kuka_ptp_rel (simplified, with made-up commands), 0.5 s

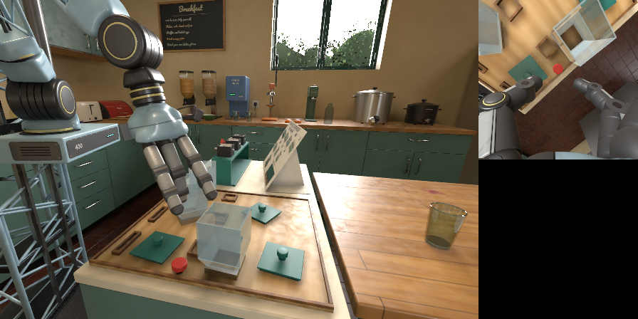R joints 79 33 51 119 144 -33 -125, 545 -347 205, 20 -1 -98, 47 -88 11, 51, tips 0 -39 176, 30 125 157, 0 36 178, -30 125 156. Torso joints 495. Base. Camera 651 -780 394, 7 96 -28, 100 -7 1

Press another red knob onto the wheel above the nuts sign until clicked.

PTP_REL {A1 -7.18, A2 7.13, A3 -10.82, A4 -0.96, A5 -6.88, A6 7.15, A7 6.92}
